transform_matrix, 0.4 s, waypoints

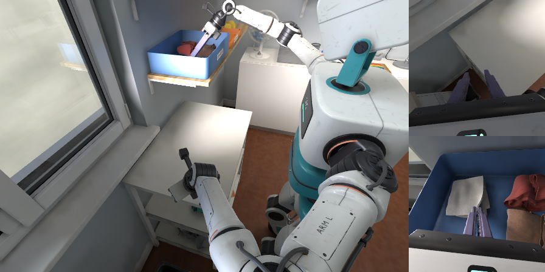R 659 -374 1182, 59 25 -77, 8 -96 -26, 5. L 489 218 917, 45 -27 -85, -52 -85 -1, 44. Base. Camera 254 578 1545, 27 -70 -66, -94 -34 -2
right matrix: 0.807 0.079 0.585 0.659 -0.090 -0.963 0.254 -0.374 0.583 -0.257 -0.770 1.182; gripper: 0.005
left matrix: 0.722 -0.522 0.453 0.489 -0.446 -0.853 -0.272 0.218 0.529 -0.006 -0.849 0.917; gripper: 0.044
base: 0.000 0.000 0.000

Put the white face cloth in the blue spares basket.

right matrix: 0.807 0.078 0.586 0.660 -0.090 -0.963 0.253 -0.380 0.584 -0.257 -0.770 1.181; gripper: 0.000
